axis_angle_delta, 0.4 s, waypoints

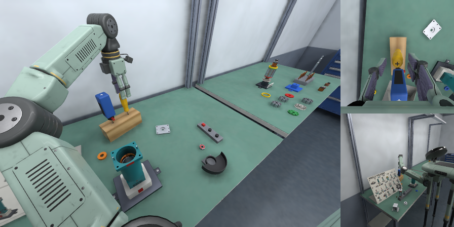R 783 -23 201, 1 0 -100, -90 -44 0, 54. Base. Head -23 39. Camera 235 -33 479, 72 -30 -63, -39 -92 0

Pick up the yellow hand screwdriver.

position: 0.0 0.0 -1.9; rotation: -0.81 0.44 -0.38 0.1
base: 0.0 0.0 0.0
